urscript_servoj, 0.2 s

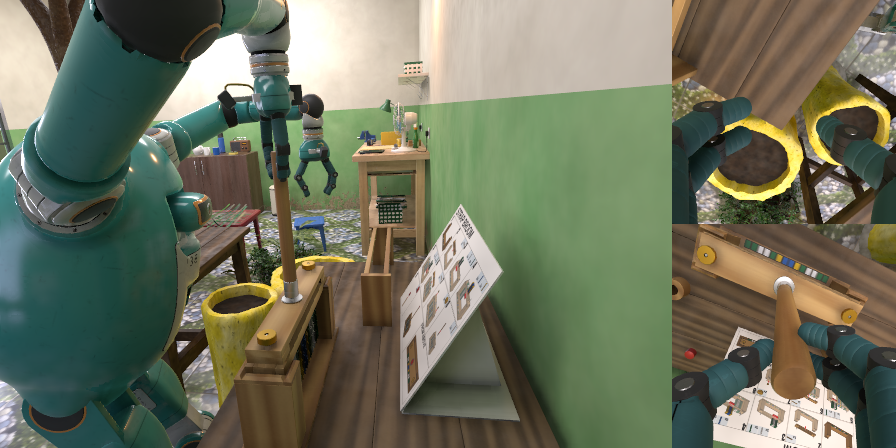R joints 131 77 -77 121 127 -95 -20, 333 -164 415, 1 2 -100, -8 100 2, 13, tips 0 -13 145, 12 18 146, -12 16 146. L joints 107 83 -82 105 -74 88 -127, 464 304 283, 0 -1 -100, -99 -16 0, 45, tips 0 32 145, 12 -30 147, -12 -31 147. Torso joints 456. Base. Camera 290 -819 504, 19 94 -28, 98 -21 -6
servoj([2.2925, 1.3424, -1.3432, 2.1162, 2.2162, -1.6599, -0.3414]) # right
rq_move(229) # right
set_thumb([0.000, -0.013, 0.145]) # right
set_index([0.012, 0.018, 0.146]) # right
set_middle([-0.012, 0.016, 0.146]) # right
servoj([1.8679, 1.4565, -1.4387, 1.8245, -1.2913, 1.5315, -2.2121]) # left
rq_move(163) # left
set_thumb([0.000, 0.032, 0.145]) # left
set_index([0.012, -0.030, 0.147]) # left
set_middle([-0.012, -0.031, 0.147]) # left
set_torso([0.456])
set_base([0.000, 0.000, 0.0000])

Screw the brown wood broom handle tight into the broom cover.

servoj([2.3605, 1.3532, -1.4131, 2.1253, 2.2272, -1.6345, -0.1025]) # right
rq_move(255) # right
set_thumb([0.000, 0.011, 0.132]) # right
set_index([0.012, -0.002, 0.139]) # right
set_middle([-0.012, -0.004, 0.138]) # right
servoj([1.8775, 1.4612, -1.4335, 1.8268, -1.2892, 1.5383, -2.2103]) # left
set_index([0.012, -0.031, 0.147]) # left
set_torso([0.454])
set_base([0.000, 0.000, 0.0002])
